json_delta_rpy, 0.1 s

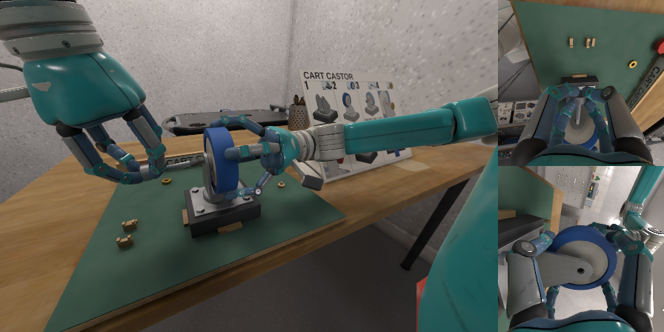R 352 -190 123, 30 95 0, 46 -14 87, 94, tips 0 -55 123, 53 0 123, 0 53 123, -54 0 123. L 387 -85 128, 10 -23 -97, 87 50 -3, 14, tips 0 11 122, 12 0 122, 0 -16 123, -15 0 122. Base. Head -41 26. Camera 147 -61 226, 68 -60 -43, -66 -75 0

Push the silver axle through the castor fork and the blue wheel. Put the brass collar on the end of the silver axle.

{"right": {"grip": 0.63, "ring": {"ring_x": 0.0, "ring_y": -1.0, "ring_z": 0.0}}, "left": {"grip": 0.00}}
